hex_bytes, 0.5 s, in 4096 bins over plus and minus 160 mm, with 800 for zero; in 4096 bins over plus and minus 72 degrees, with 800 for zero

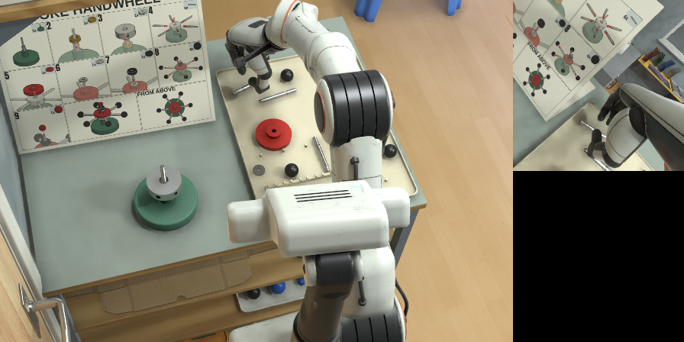R 27 1395 1147, 4 100 -7, -53 8 84, 10, tips 24 44 155, 25 89 157, 9 62 106, -14 57 94, -30 56 84. Base. Camera 2333, 3 84 54, 100 -3 0

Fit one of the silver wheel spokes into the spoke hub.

7F781386A806801806F1280781F7FA8048017FD80E7FC7FD7F38008097FD80080F800800800
